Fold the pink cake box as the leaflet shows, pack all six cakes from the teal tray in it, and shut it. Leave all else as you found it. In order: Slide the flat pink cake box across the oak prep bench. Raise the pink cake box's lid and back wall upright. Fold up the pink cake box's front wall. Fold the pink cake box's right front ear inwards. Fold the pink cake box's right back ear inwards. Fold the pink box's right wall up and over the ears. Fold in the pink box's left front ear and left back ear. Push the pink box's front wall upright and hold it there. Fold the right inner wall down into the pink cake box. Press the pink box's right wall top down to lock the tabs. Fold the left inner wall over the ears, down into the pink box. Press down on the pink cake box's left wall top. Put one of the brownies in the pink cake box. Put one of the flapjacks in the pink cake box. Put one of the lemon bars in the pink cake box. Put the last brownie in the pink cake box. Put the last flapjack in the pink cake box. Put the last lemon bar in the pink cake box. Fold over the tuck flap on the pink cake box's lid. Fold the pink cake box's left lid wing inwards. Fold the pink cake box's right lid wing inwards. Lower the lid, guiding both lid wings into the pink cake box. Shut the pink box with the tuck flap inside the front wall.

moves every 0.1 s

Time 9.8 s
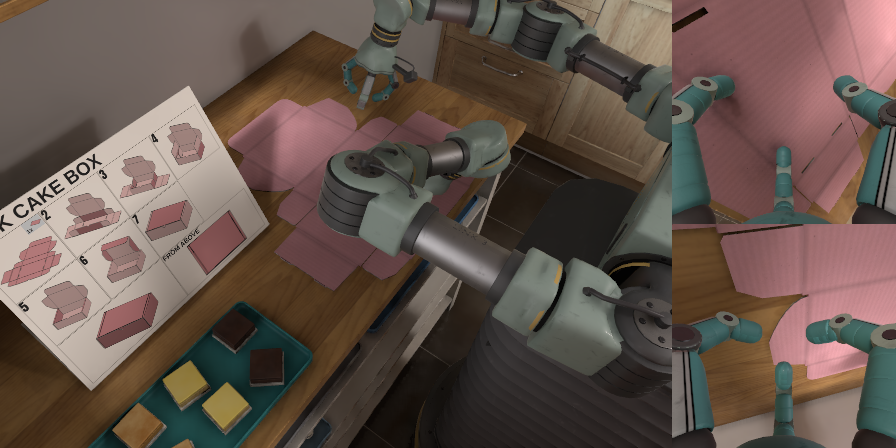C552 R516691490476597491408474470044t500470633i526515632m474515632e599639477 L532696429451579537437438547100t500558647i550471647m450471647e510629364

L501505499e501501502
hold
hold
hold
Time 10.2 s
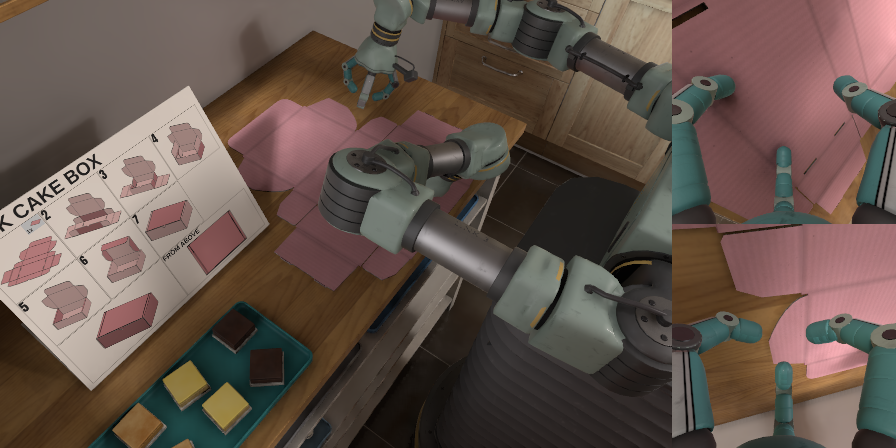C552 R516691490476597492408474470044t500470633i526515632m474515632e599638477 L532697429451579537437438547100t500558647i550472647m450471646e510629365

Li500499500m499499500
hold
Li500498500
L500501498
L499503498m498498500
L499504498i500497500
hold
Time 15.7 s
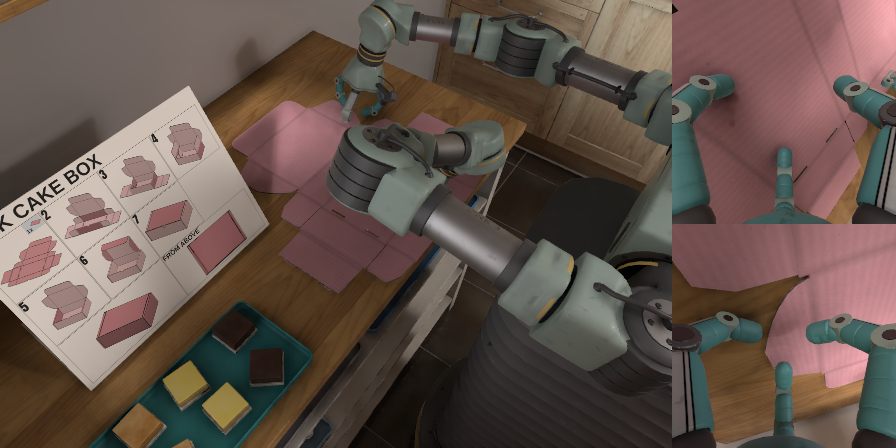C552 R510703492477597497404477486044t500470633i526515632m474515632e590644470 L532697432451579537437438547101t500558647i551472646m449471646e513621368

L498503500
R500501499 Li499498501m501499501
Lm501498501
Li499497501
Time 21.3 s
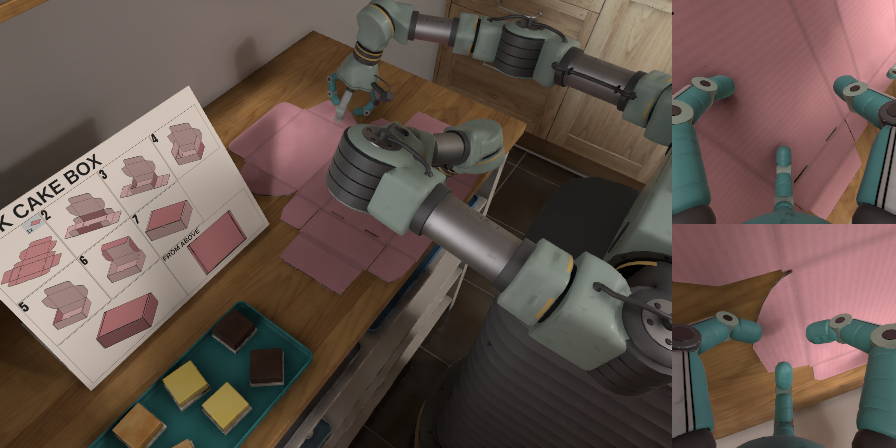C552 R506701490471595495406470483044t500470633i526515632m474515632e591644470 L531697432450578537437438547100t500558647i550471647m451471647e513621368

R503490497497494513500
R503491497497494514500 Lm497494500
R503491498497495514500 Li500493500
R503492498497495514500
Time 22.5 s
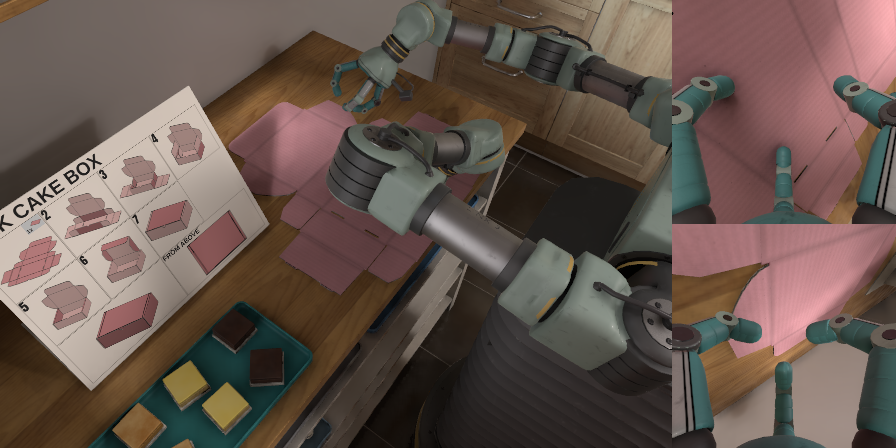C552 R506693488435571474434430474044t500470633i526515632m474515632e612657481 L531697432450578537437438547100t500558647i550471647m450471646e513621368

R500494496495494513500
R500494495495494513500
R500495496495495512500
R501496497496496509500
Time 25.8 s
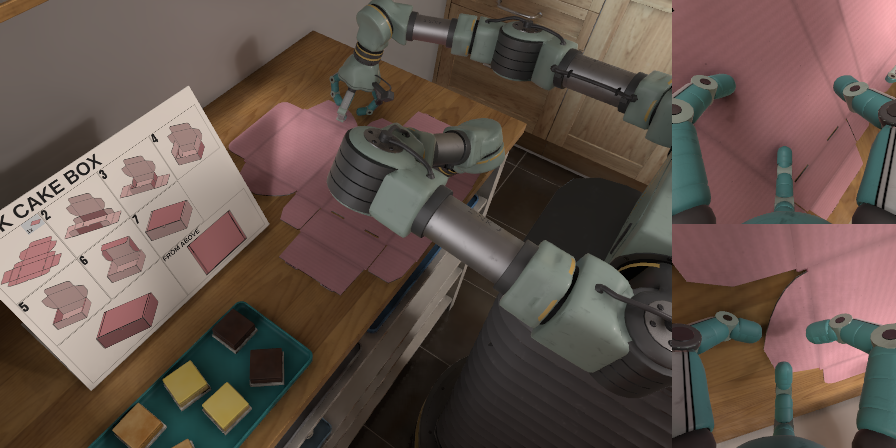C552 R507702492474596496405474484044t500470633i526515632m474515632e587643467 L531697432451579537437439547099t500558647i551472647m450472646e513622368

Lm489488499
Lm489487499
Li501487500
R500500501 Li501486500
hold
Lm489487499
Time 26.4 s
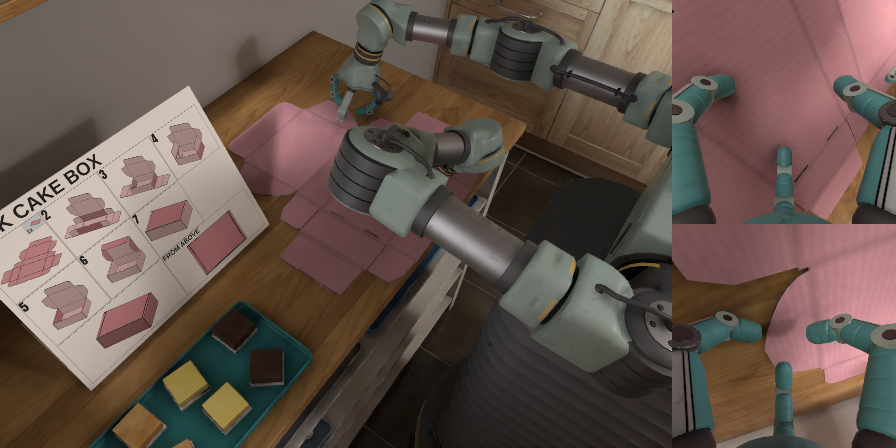C552 R507702492474597496405474484044t500470633i526515632m474515632e587643467 L531697432451579536437439547100t500558647i550472647m450472646e513622368

hold
hold
R500502499 Li501486499m489486499
R499504498500500499500
R499506498
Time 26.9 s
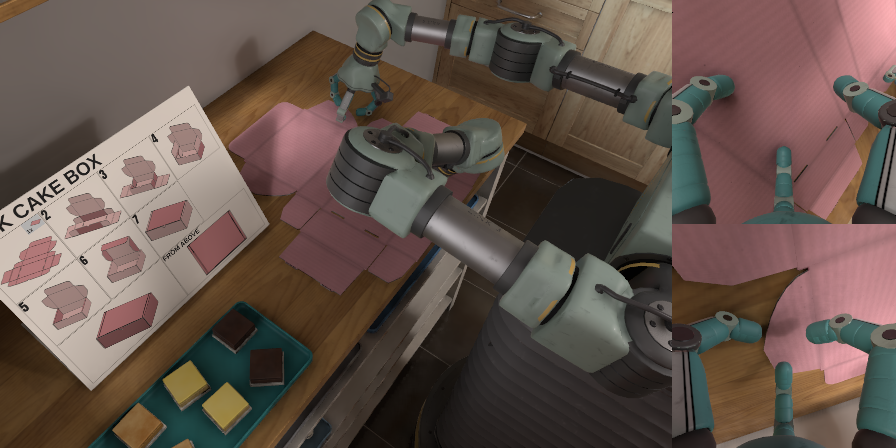C552 R507703492474597496405474484044t500470633i526515632m474515632e586643466 L531697432451579537437439547100t500558647i551471646m450471647e513622367

R498507497 Lm488486499
R498506498 Li501486500
R497504497
R494504497
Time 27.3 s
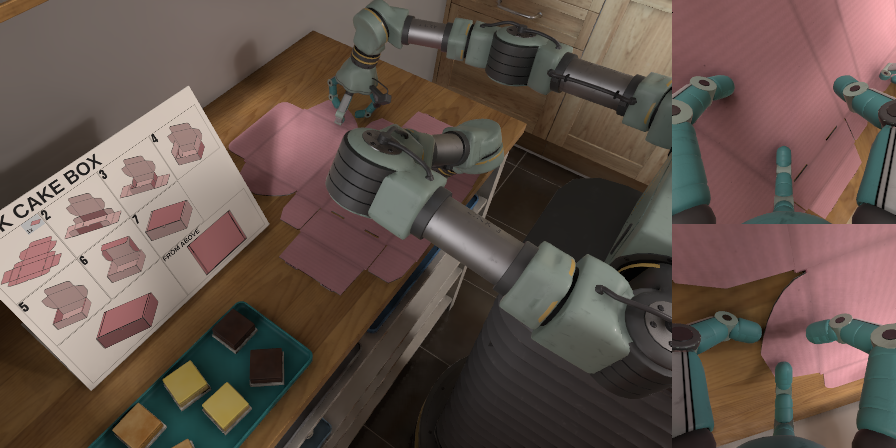C552 R506704492475597497404475484044t500469632i526515632m474515632e584643464 L531697432451579537437438547100t500558647i550471646m450471647e513622367

R492503496
R493503496
R494503496499500501500 Lm487486498
R495502496499500502500t500502500
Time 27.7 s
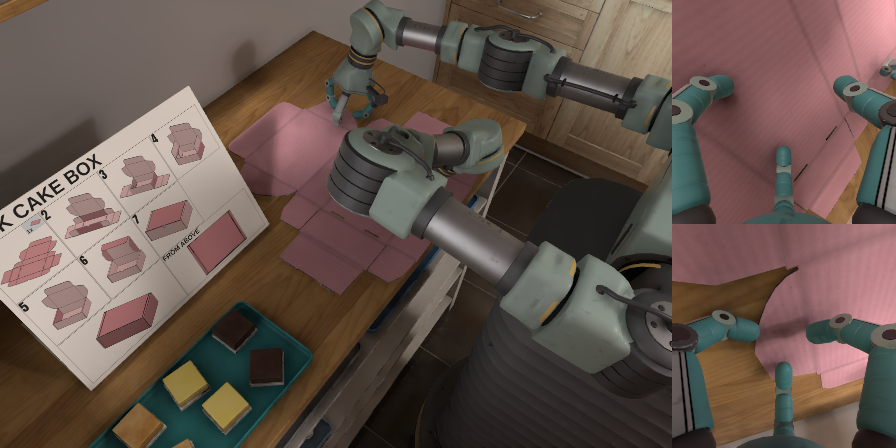C552 R505704491475597496404475485046t500467632i526515632m474515632e579642458 L531697432451579537437438547100t500558647i551471646m450471647e513622367

R496501497499500503500
R497500497499499504500t500504500 Lm487486497
R498499497499499505500t500505500 Lm486486497
R498498497498500507500t500506500
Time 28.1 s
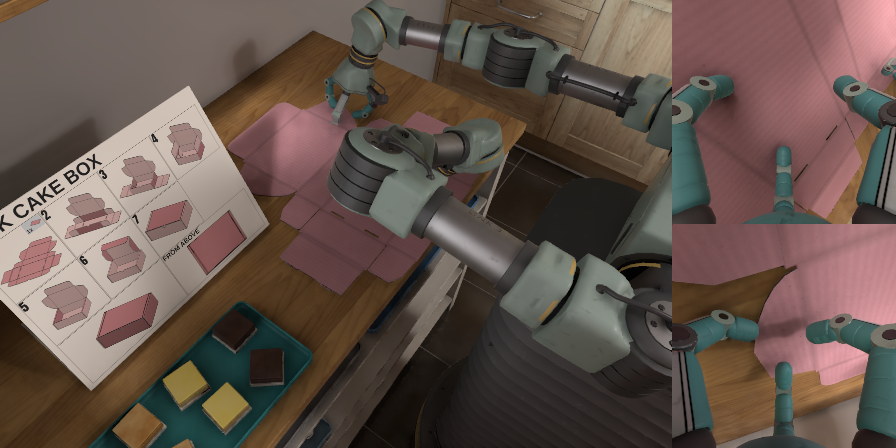C552 R504704491473596496405473484046t500467633i526515632m474515632e582643461 L531697432451579537437438547100t500558647i551471646m450471647e513622367

R499496497498500510500
R499495497498500512500t500506499
R500494496498500513500t500507499 Lm486485497
R500494496497500513500
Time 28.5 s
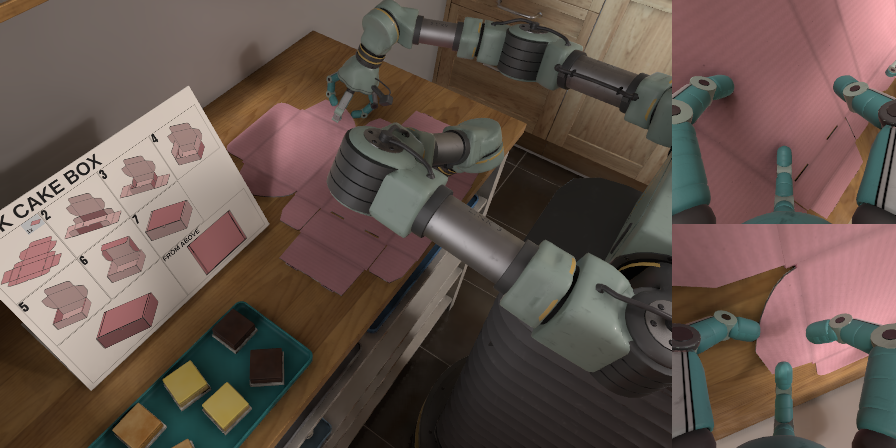C552 R504702491463593495408463485045t500468634i526515632m474515632e592646471 L531697432451579537437438547100t500558647i551471646m450472647e513622367

R500493496497500513500t500507498
R500492495497500513500
R499491494498500513500e525511515 Lm485484497
R499490494498500512500t500505497 Lm485484496
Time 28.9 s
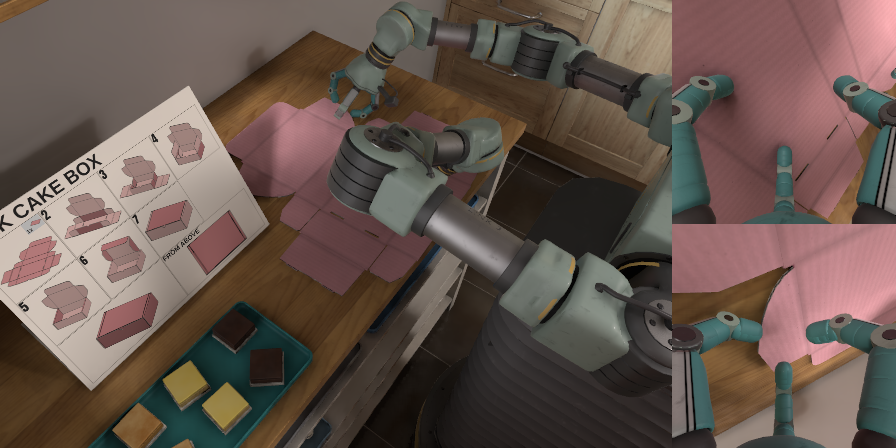C552 R504700491450586492415449486044t500470634i526515632m474515632e601650477 L531697432450579536437438547100t500558647i551471646m450472647e513622368

R498490493498500511500
R498491493498500510500 Lm485483496
R499493496498500508500t500499500
R500494499499500506500t500496501
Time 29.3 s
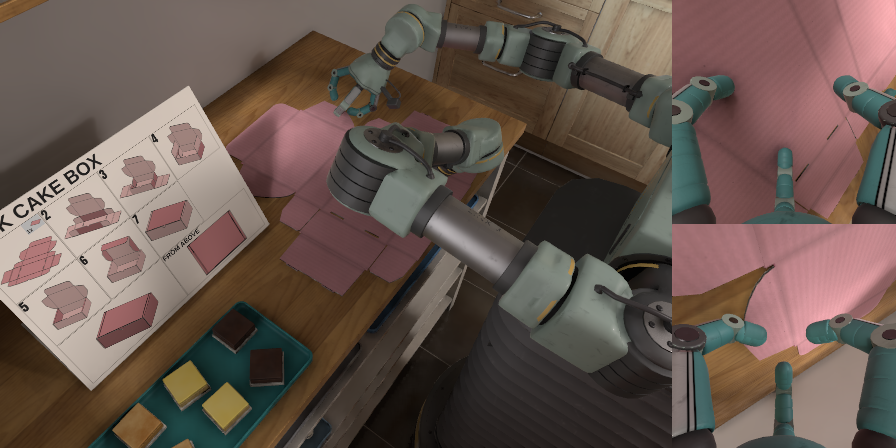C552 R503697489441580490421440487041t500474631i526515632m474515632e607653480 L530697432450579536437438547101t500558647i550471646m448471646e513622368

Lm488483497
Rt500497501
hold
Lm489483497
hold
R500496500500501499500 L501510499
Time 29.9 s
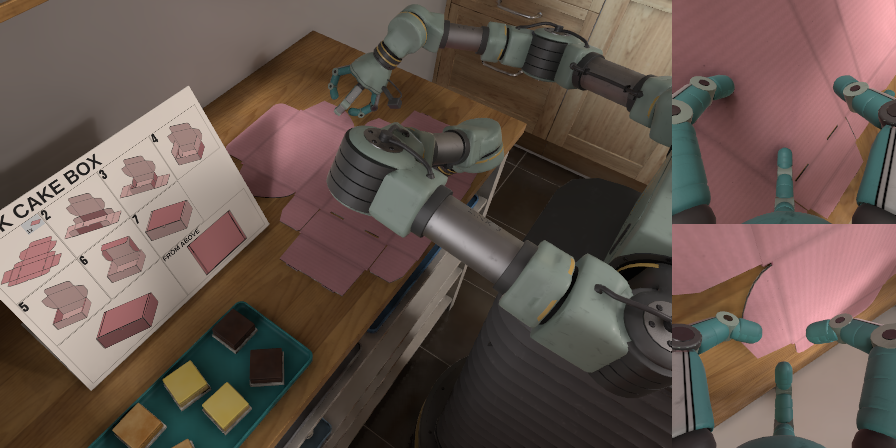C552 R504696489440579490422439487044t500470633i526515632m474515632e608654480 L530697432450579536437438547101t500558647i551471646m448471646e513622368

R501489500500504496500 L501505499501500500500m490483497
R502483499500506494500 L501500498501498500500
R502480498500508493500 L500495498m491483498
R503482498500508493500 L499491497501498499500m491486498
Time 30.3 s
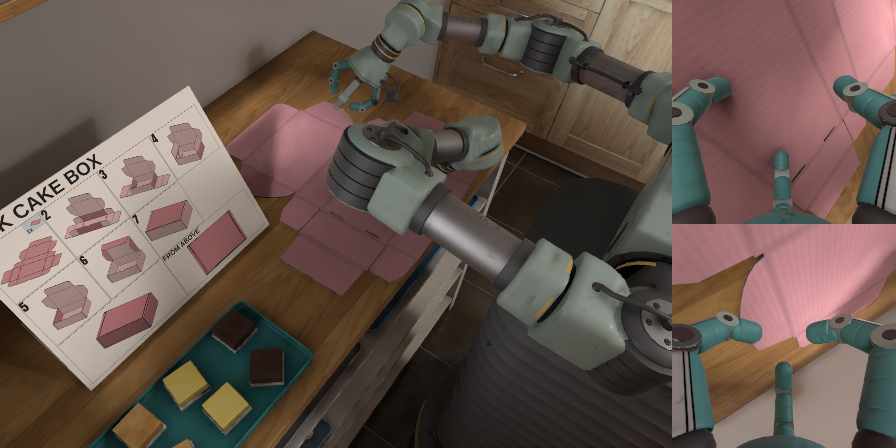C552 R504693490443582493418443492044t500470633i526515632m474515632e607650481 L530696433450579536436438546106t500558647i550467647m445465646e513621368

R502486497501508492500 L497488497501498497500m494490498
R502490497501508492500 L486485498502498495500i500493499m499494499
R501495496501507493500 L470481499502499493500i500504500m506509502
R501498497500505495500 L465483499502500493500i499510500m509514502
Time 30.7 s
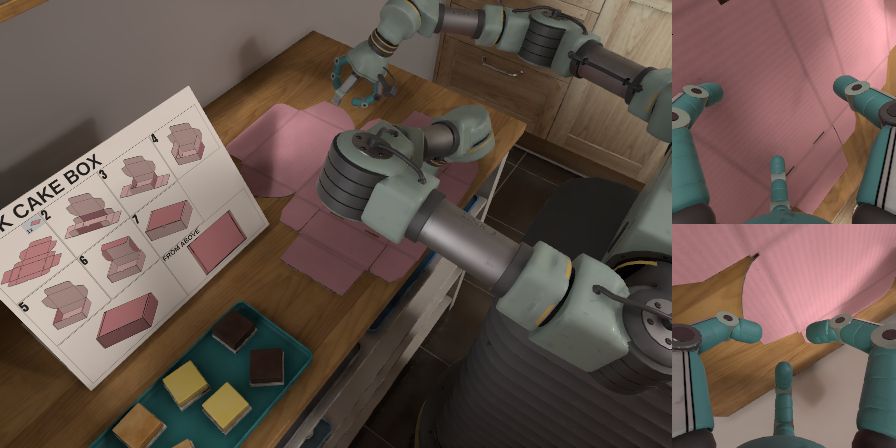C552 R505690489450587499413450499044t500470633i526515632m474515632e604645480 L525691432454581536432441544113t500558647i551460646m443459645e510620363

R501499497500503497500 L474489498i499511500m508514502
Li500509500
hold
hold
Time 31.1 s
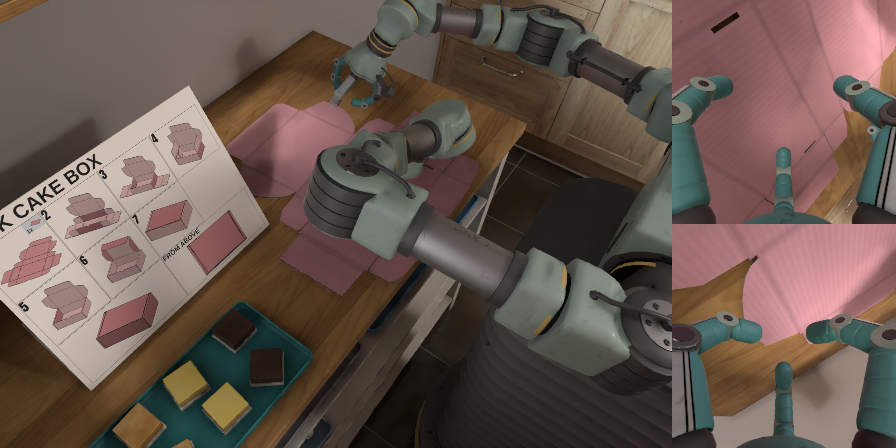C552 R504690489452588500412452501044t500470633i526515632m474515632e603644479 L520690432456582537430443543102t500558647i551470646m449470647e507620356

Lm501501500
hold
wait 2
R501499497
hold
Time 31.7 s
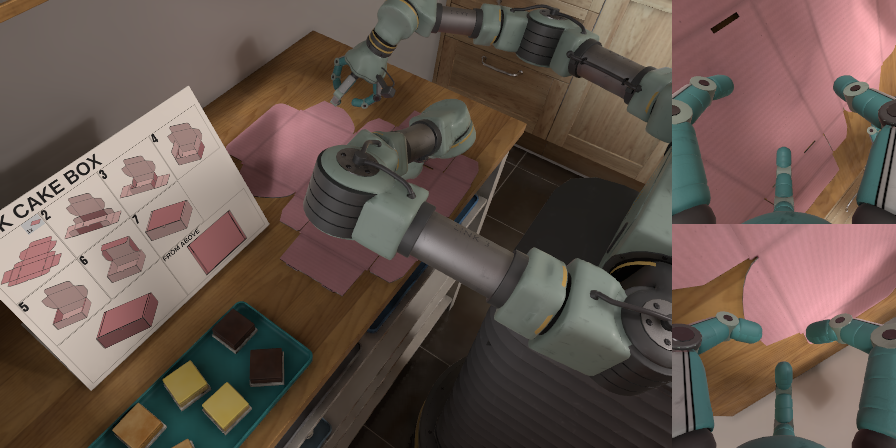C552 R505690489452588500412452501044t500470633i526515632m474515632e603644479 L520690432456582537430443543101t500558647i551471647m449471647e507620356

hold
hold
R500500497500501498500t500497501i504502502m497502502 L480494498501500496500
R500502497500503497500t500494507i511506512m490506512 L459489497502500493500
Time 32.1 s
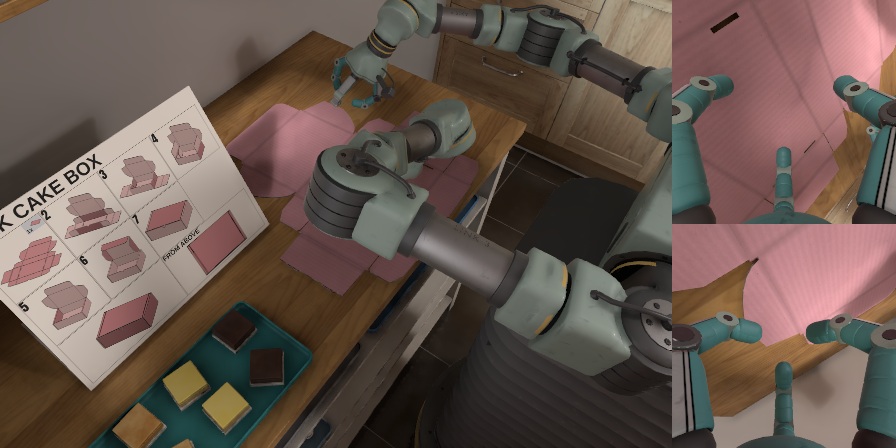C552 R505690489452588500412452501045t500470633i526516633m473515633e603644479 L519689432457582537430444544101t500558647i551471647m449471647e506620355

R499504496500504495500t500483513i516509513m484509513 L443487498502500491500
R499505495500504495500t500481512 L439489500503501491500e483510464
R499505495500504495500i510506505m489506505 L441494503502501493500
R501504498500504496500i506503502m494504502 L444499506
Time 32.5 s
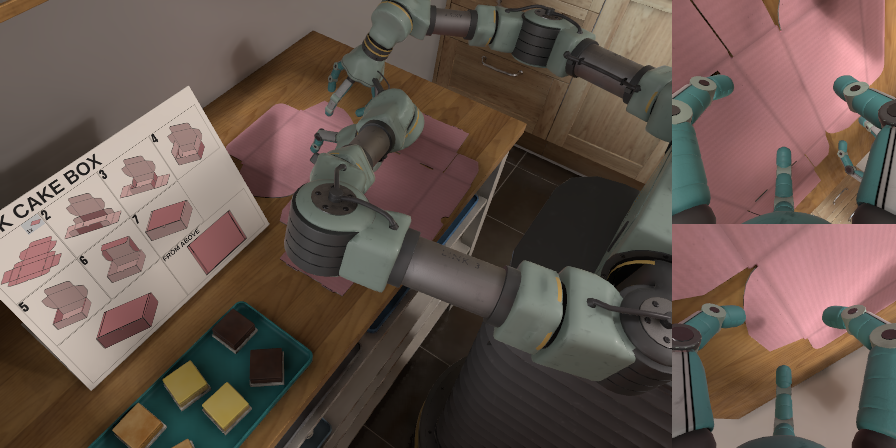C552 R504692488457590502410457505082t500451647i542525646m458524646e600642477 L501686432465585539425450543101t500558647i551471647m449471647e501622343

R502506499 L446506510501500499500
R502505500t500498500 L447510512
R502504500t500498500 L451512512
R501504499 L459512510
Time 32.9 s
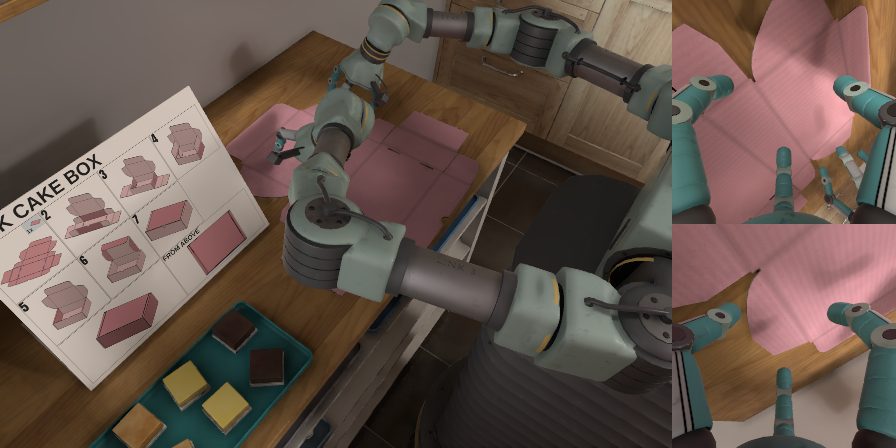C552 R504694488459591503409459507089t500448647i546526647m454526647e599643476 L483689436467586539424451542101t500558647i551471647m449471647e500627343

R501503498 L473511506
R501502498 L485510503
R501502498 L494509501
R501502499 L498508499
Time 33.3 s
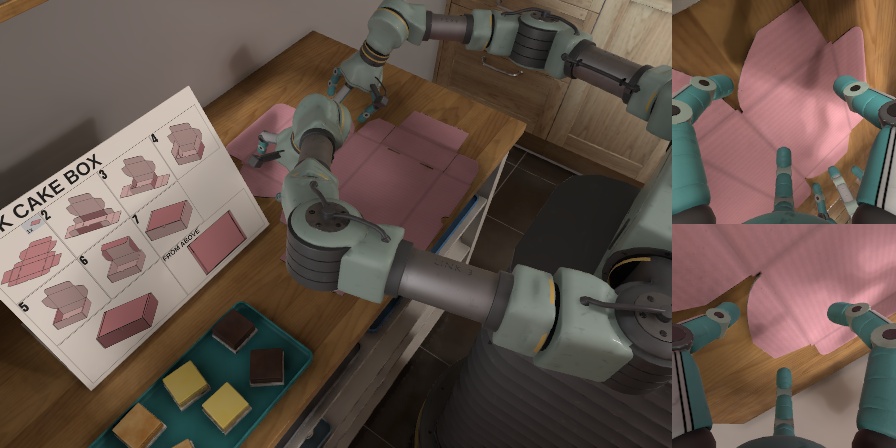C552 R504695488459591503409459507090t500447647i546526647m454526647e599643476 L476693437466586540424451542101t500558647i551471647m449471647e500631344

L500506499
hold
hold
hold
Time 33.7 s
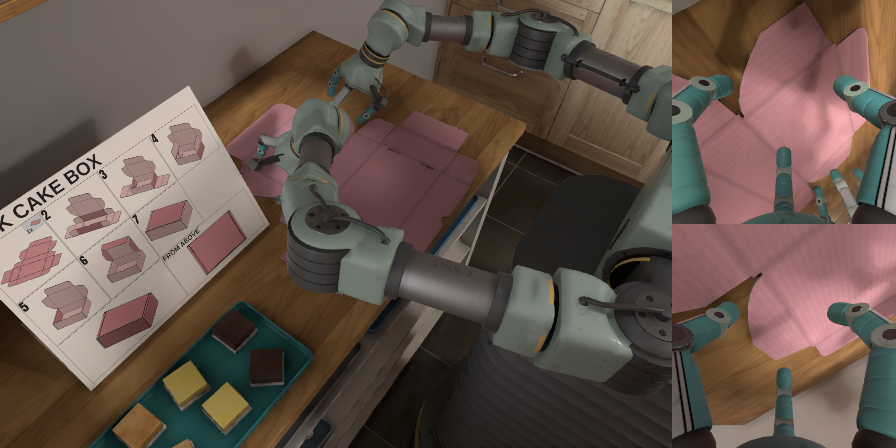C552 R504696488459591503409459507090t500447647i546526647m454526647e599644476 L476695438466585540424450542101t500558647i551471647m449471647e500632345

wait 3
R502498499 L502498499
hold
hold
L501498499
hold
hold
R502500499 L501500499
R502502499 L501502499
R502504499 L501504499
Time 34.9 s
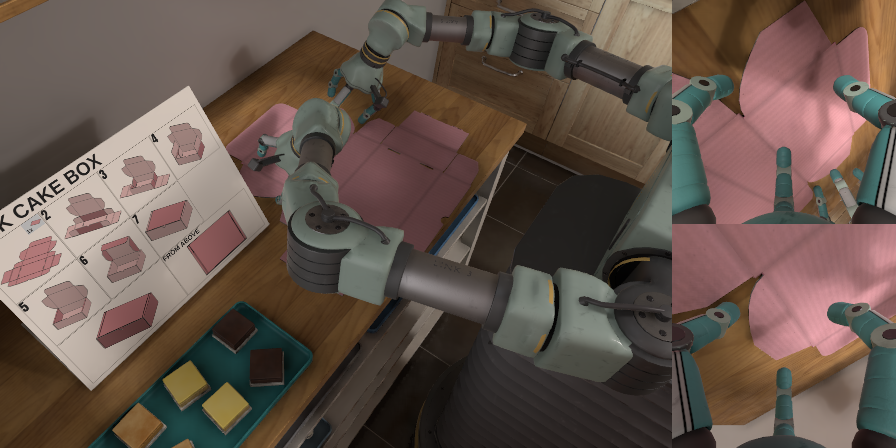C552 R504696488459591503409459507090t500447647i546526647m454526647e599644476 L476695438466585540424450542101t500558647i551471647m449471647e500632345

R502505499 L501504500
R504504497 L501503499
R507503496 L502502498
R509503494 L504501498
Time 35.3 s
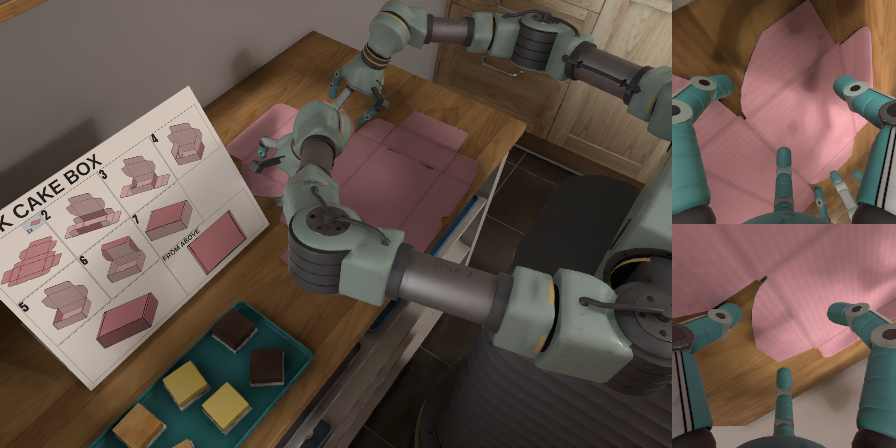C552 R505697488459591503409459507088t500449646i546526647m454526647e600645477 L476696437466585540424450542101t500558647i551471646m449471647e500633345

R510502493t500497500 L505501498
R511502493t500496500 L507500497
R511501493t500494500 L507500497i500497500
R512501493 L507499497i500496500
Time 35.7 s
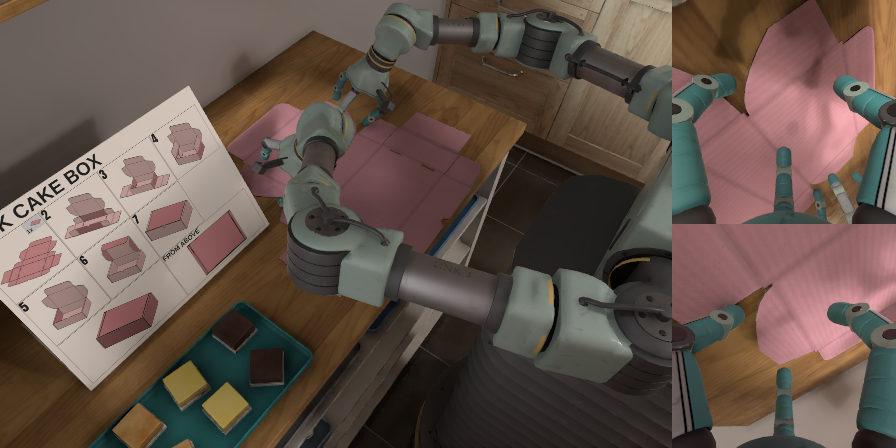C552 R508697486459591503409459507087t500451646i546526647m454527647e603645479 L477697437466585539424450542100t500558647i551474646m449471647e500633344

R511501493t500492501 L506499497i500495500
R509501495 L505499497
Rt500492501 Li500495500
Rt500492500
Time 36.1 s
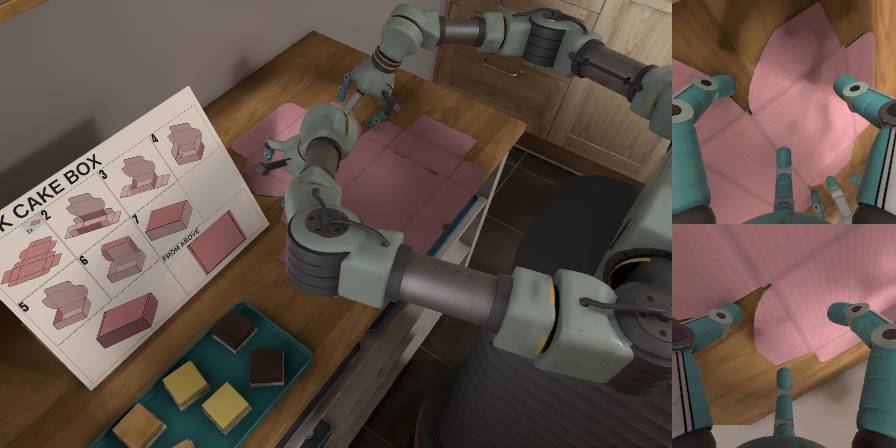C552 R510697485459591503409459507088t500449647i546526647m454527647e605645480 L479697436466585539424450542100t500558647i550472646m449471647e500633344

Li501495500
Rt500492500
Rt500492500
Rt500491500 Li502495500 B496500500
B483500500
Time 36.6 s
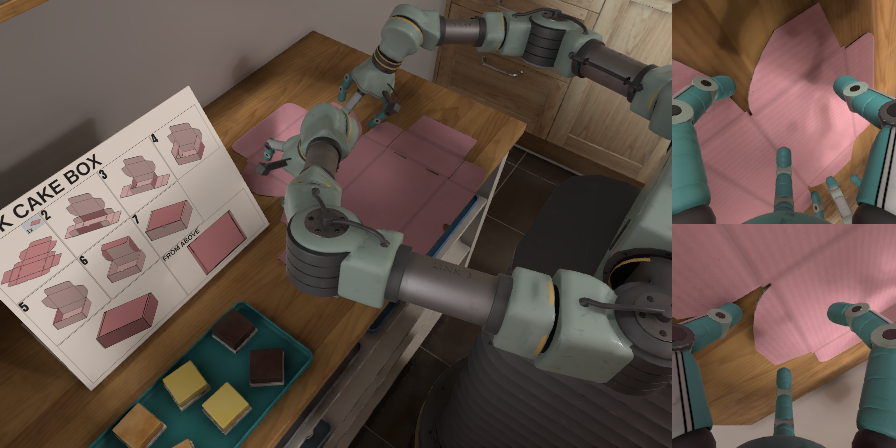C552 R511697485459591503409459507088t500449647i546526647m454527647e606645480 L479697436466585539424450542100t500558647i549472646m449471647e500632343

Li503494500 B467500499
Rt500489500 B456500499
Rt500487500 Li504489500 B454500499
B461500500
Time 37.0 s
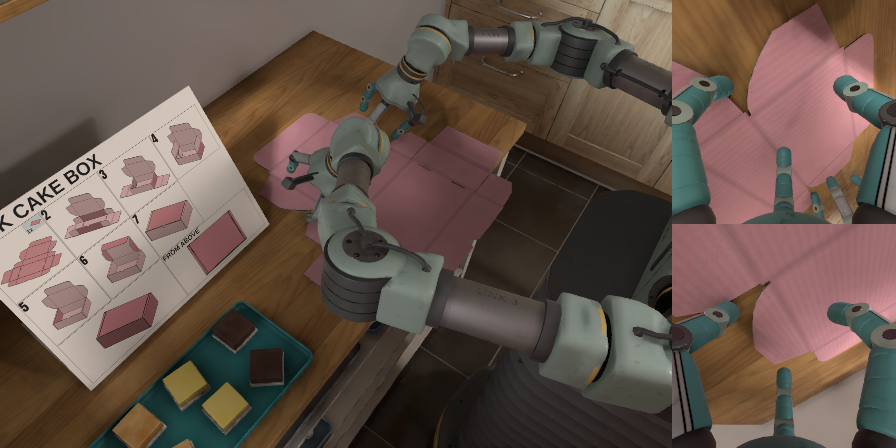C552 R526696474459591503409459507092t500444647i546526647m454527647e620645470 L494696426466585540425450543102t500558647i551469647m449471647e514632333

B476500500
R494505503499500499500t500498500 Li500501500
Rt500500499 Li499502500
Rt500502500 Li499503500
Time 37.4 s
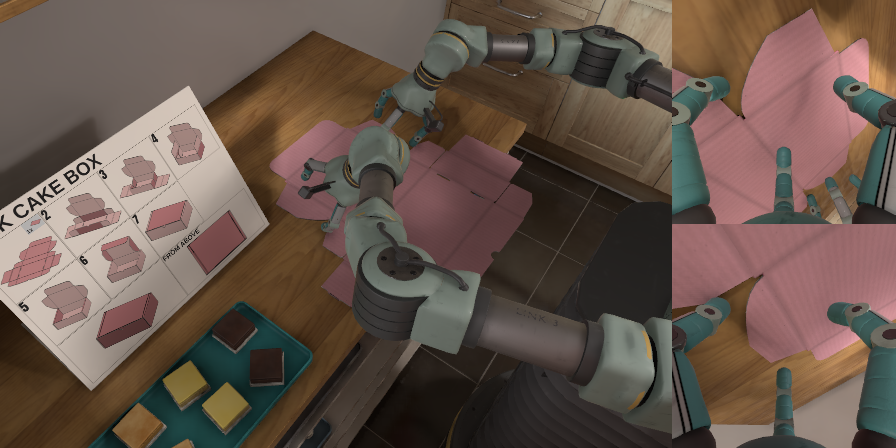C552 R530696470460592502409460508096t500438646i546526647m454527647e623645466 L498696423466585539424450542102t500558647i551468646m449471647e519633331

Rt500505501 Li500502501
Rt500506501 Li501502501
R502503499t500507501
Rt500507501
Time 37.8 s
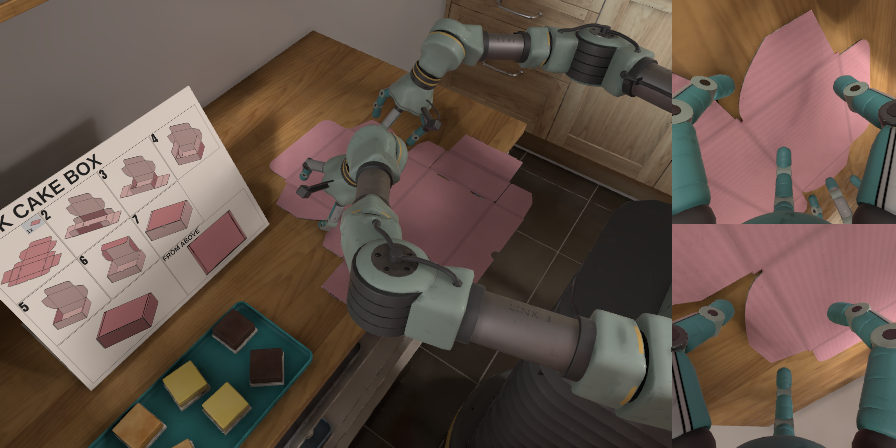C552 R530697471461592502408461508092t500443646i546526647m454527647e623645466 L498697423466586539424451543101t500558647i551472647m449471647e519633331

Rt500506501
hold
Li500499501
hold
Li500498501
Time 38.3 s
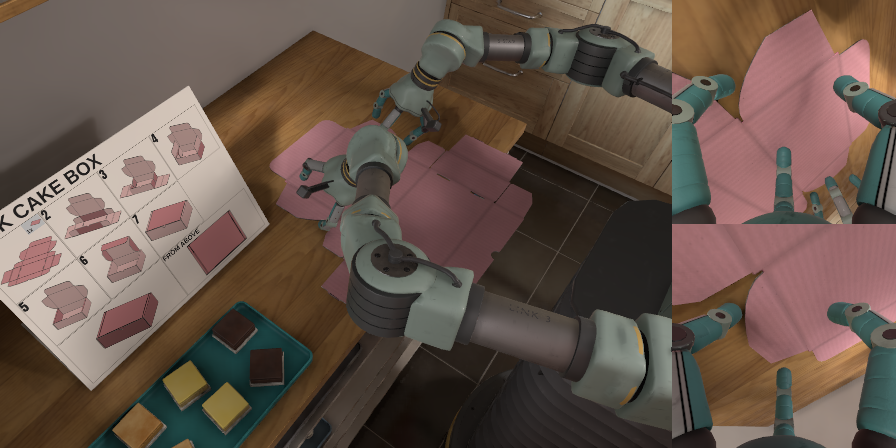C552 R530697471461592503408461508089t500448647i546526647m454527647e624645466 L498696423466586539424451542100t500558647i550472647m449471647e519633331

hold
R500498499500500500500 L500498499500500500500
R501491499t500499500 L501491499i501498500
R501482499 L502482499
R502477499500499501500 L503477499
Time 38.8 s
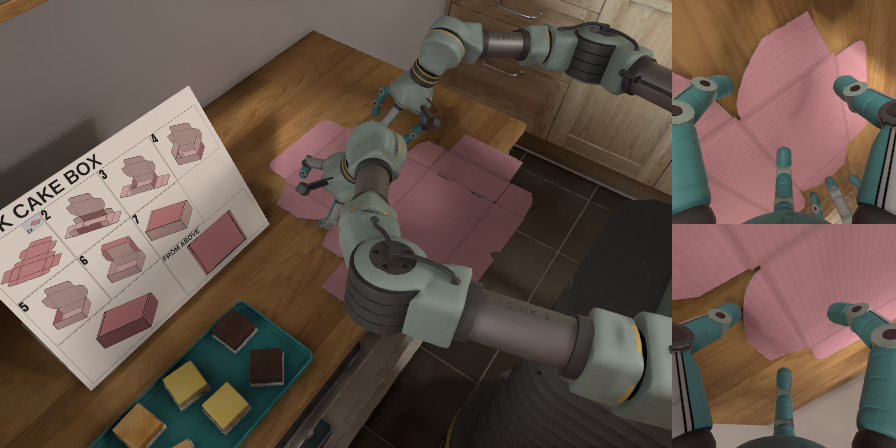C552 R530695471461592502408461508089t500448647i546526647m454527647e623644466 L498694423466586539424451543101t500558647i551470647m449471647e519631331

R503478498500498502500t500499500 L504476498i500500499
R503485498 L504483498500500501500i500501499
hold
hold
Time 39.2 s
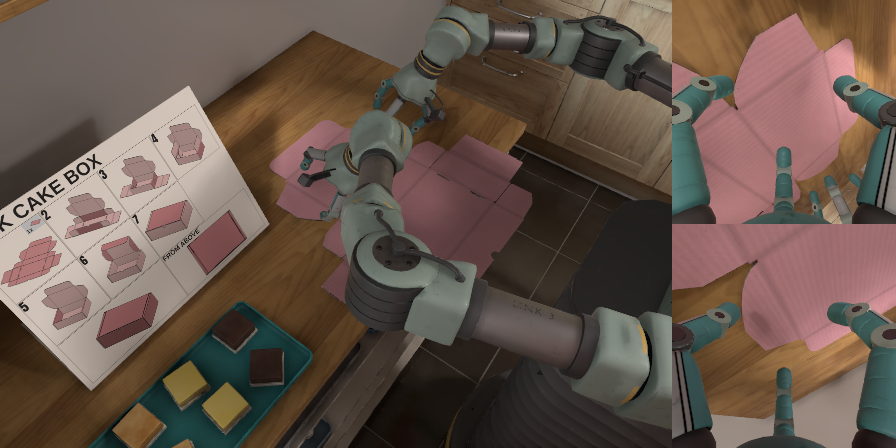C552 R530690471460592502409460506089t500447647i546526647m454527647e625642467 L499689423466586539424450543101t500558647i551471646m449471647e519628330

hold
hold
hold
R502497498499494505500t500507500i494496500m506496500 L512498495499500503500t500493500i493504500m506504500
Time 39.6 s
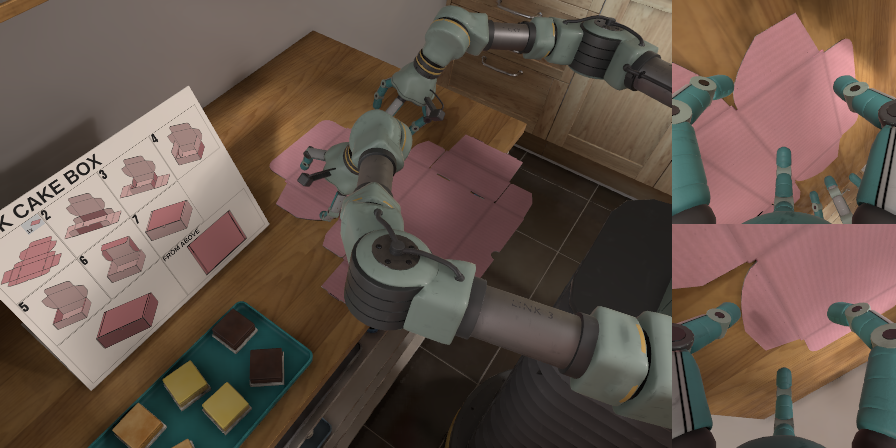C552 R530691471460592502409460506089t500447647i546526647m454527647e625641467 L498689423466586539424450543101t500558647i551471646m449471647e519628330

R503496498497489509500t500512496i490494496m510494496 L524497492498499505500t500488500i489506500m510506500
R506496499496485512500t500512495i490494495m510494496 L541496487498499507500i489506500m510506500
R508495500496483513500t500511492i490494491m510494491 L554496483497499508500t500493500i489506500m510506500
R510495501496482514500t500511490i489494489m511494489 L565497479497499508500t500494500i489506500m510506500
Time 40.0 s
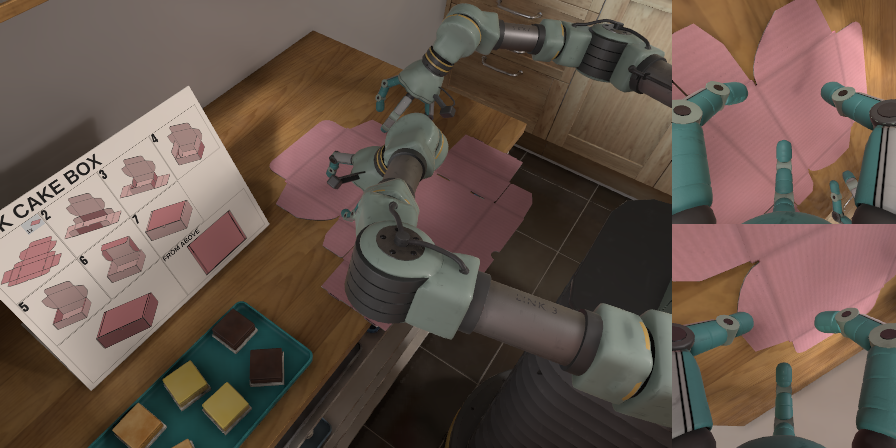C552 R531690471451587492413450495063t500461642i534520642m465520642e631645470 L509689420460584536427447543077t500547647i540477646m460477647e519624330

R511495501496482514500t500510495i496498499m504498499 L571497477497499508500t500489500i490506500m510506500
R511496501496482514500t500508498i490495498m510494498 L570499478497499507500t500488500i490506500m511506500
R512496502496483514500t500497501i498499497m502499496 L566499479498499507500t500488500i490506500m511506500
R512496503496483514500t500496499i499500495m500500495 L563502482499498505500t500488500i490506500m511506500e520486536
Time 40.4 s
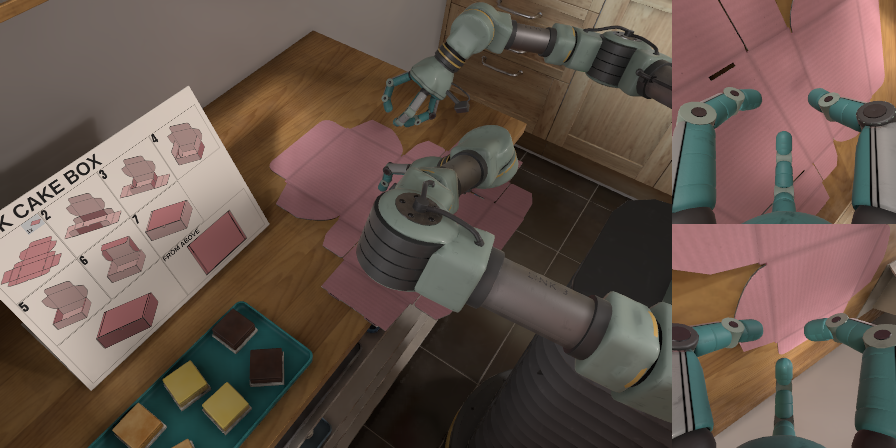C552 R534688471441578477424437482042t500470637i525514637m475514637e638651472 L531688413452581534432442544050t500534647i528484646m472484647e523618337

R512496504496483514500t500497497i502501496m498501496 L562505483500498504500t500488500i490506500m511506500
R512497504496482514500t500503496i500500498m500500498 L562508484501497503500t500488500i490506500m511506500e529487545
R512497504496482514500t500505499i492495496m509495495 L560511484501497503500t500488500i490506500m511506500
R512497503496482514500t500499501i500499500m501500500 L553513485501497503500t500496499i497502499m504502499e534493544
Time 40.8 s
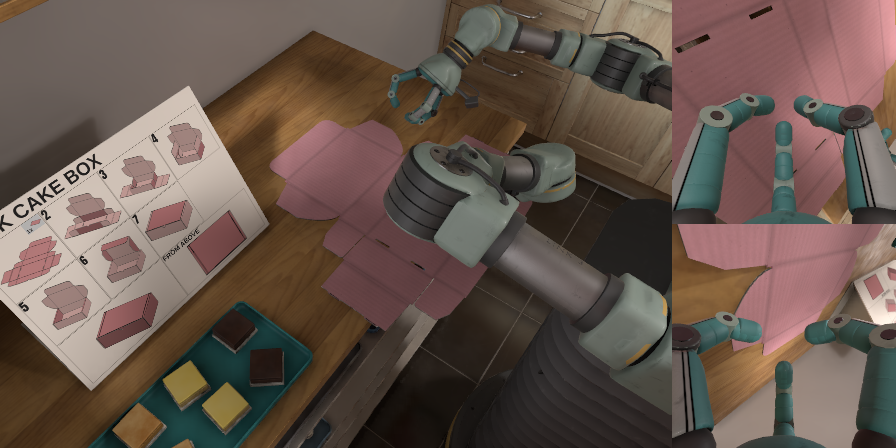C552 R538687472436565460441424471039t500470634i523513631m477513631e642655473 L553691408447578533433438541019t500518647i515491647m485491647e531614351

R512496502496482514500t500500499i499499499m502499499 L543514487501498503500t500490496i487507494m513508493e533495539
R511496501496483514500i504502502m496502502 L529515490501498502500t500497499i497501499m502501499
R509495500496483513500 L517514493t500491497i489506495m511507495
R506497499496485511500 L507514496501499500500t500486493i483510489m517510489
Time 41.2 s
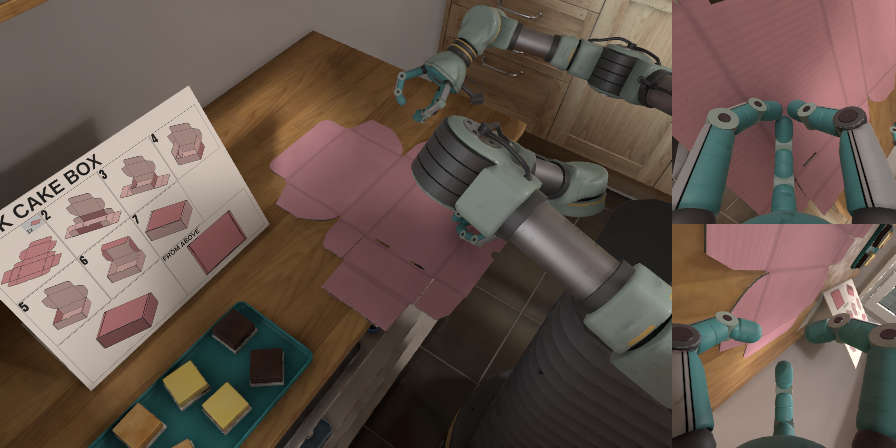C552 R541686473436555446457416465043t500470633i525514632m475514632e641657472 L562695406445577532434436539006t500512645i509495644m491495644e540613362

R504499498497488509500i501501500 L502513498t500502501i502499501m498499501
R501503496 L500509499t500496499i494503498m506503497
R499508493 Lt500504503i505496504m495496504
R497513491500499502500 Lt500499499i498501499m503501499
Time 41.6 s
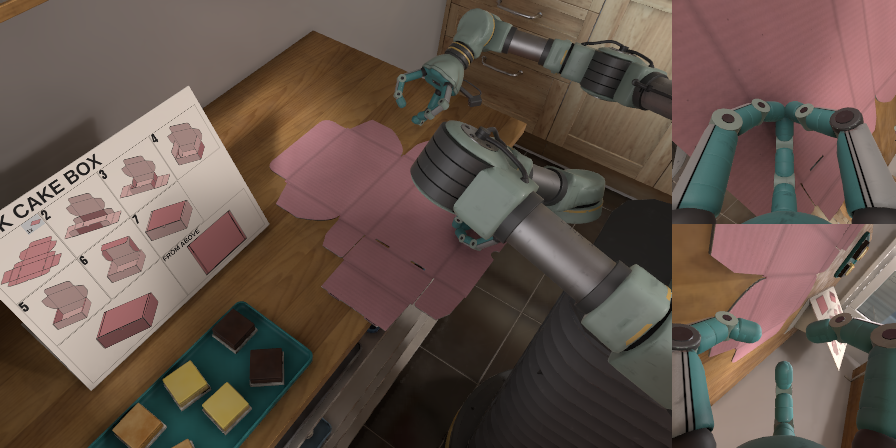C552 R542687472438548438468412464044t500469632i526515633m474515633e638658470 L562699406445577533434436539000t500510644i507497644m493497644e540616364

R495516490 Lt500504502i504497503m496497503
R496512491 Lt500502502
R497506494 Lt500502502
hold
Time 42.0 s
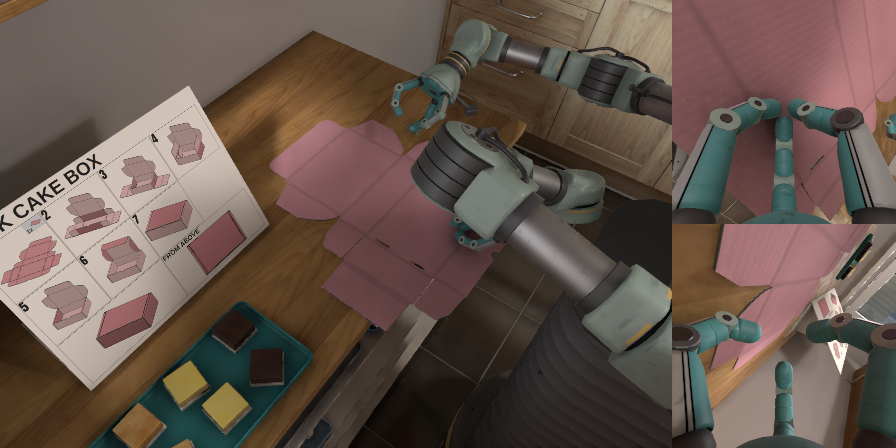C552 R540692470438548438469412464044t500469632i526515633m474515633e637661469 L562699406445577533434436539009t500513647i510494646m490494646e540616364

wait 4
R501499497 L500499498
hold
L499499498
R500498497
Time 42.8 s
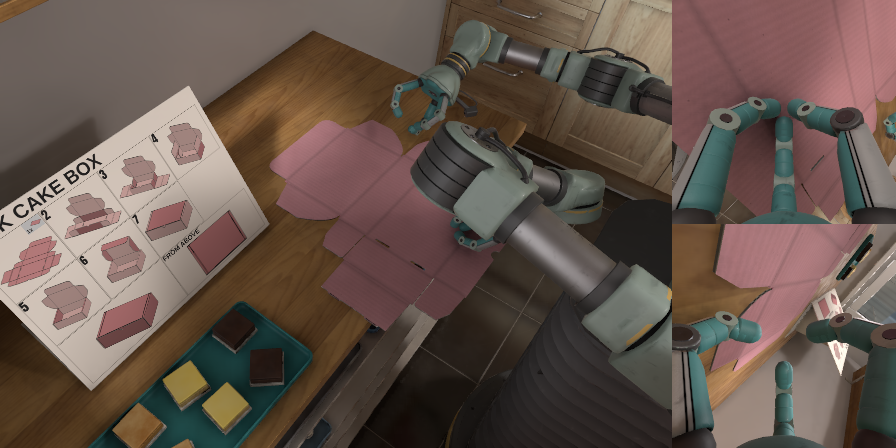C552 R540692470438548438469412464044t500469632i526515633m474515633e637661469 L562699406445577533434436539009t500513646i511494647m490494646e540616364

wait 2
R501498498
hold
L501500498
L501502498
